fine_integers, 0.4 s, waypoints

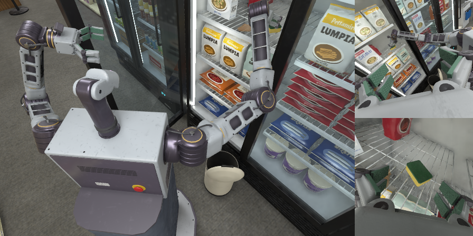R 802 -594 1278, 74 -39 -55, -47 -88 -1, 112. L 326 94 1409, 21 -94 -27, -97 -17 -17, 112. Camera -332 -285 1805, 63 12 -76, 12 -99 -5
80157,-59383,127757,25053,-6258,13620,11191,32562,9439,140913,15018,-14313,13163,11200

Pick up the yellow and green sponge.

80553,-59919,128154,24924,-6206,13794,11194,32466,9455,140937,14997,-14316,13177,11200
